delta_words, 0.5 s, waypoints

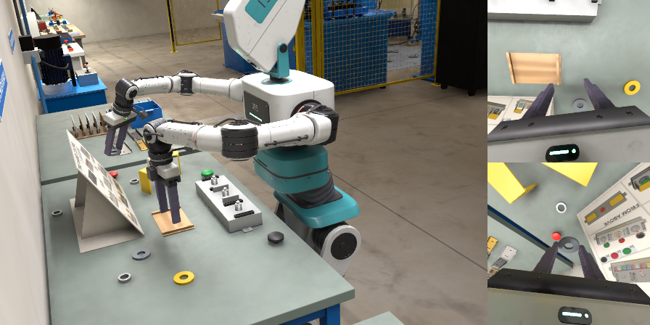R -538 605 1758, -39 90 20, -47 -1 -89, 52. L -273 670 1322, 0 100 1, 54 0 -84, 77. Base. Camera 1606, -3 37 93, 100 8 0

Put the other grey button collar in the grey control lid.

R right 144 down 2 near 56 cw 15 tipright 1 close 10 L left 78 down 34 near 90 ccw 5 B500500500
